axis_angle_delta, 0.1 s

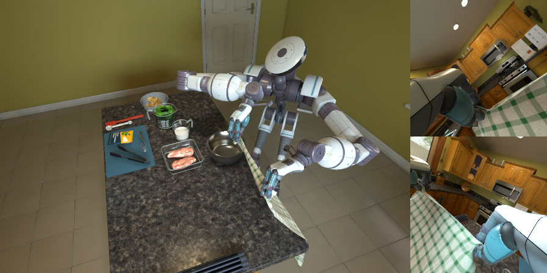R 708 -64 309, 41 2 -91, 86 -33 38, 0, tips 19 50 153, 30 62 155, 6 60 153. L 980 164 322, 62 -20 -76, -64 42 -64, 0, tips 21 -49 154, 29 -63 155, 5 -56 152. Camera 1636 254 1156, -67 -36 -65, -45 89 -3

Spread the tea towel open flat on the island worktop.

right position: 1.9 -2.8 -2.8; rotation: -0.23 0.46 -0.86 2.9; thumb: 0.7 3.7 -1.8; index: -0.1 -2.6 -1.3; middle: 0.0 -1.0 -0.5
left position: 2.2 -2.9 -2.9; rotation: -0.22 -0.65 0.73 2.1; gripper: 0.0; thumb: 0.6 -3.9 -1.8; index: -0.1 2.8 -1.3; middle: 0.2 0.8 -0.4
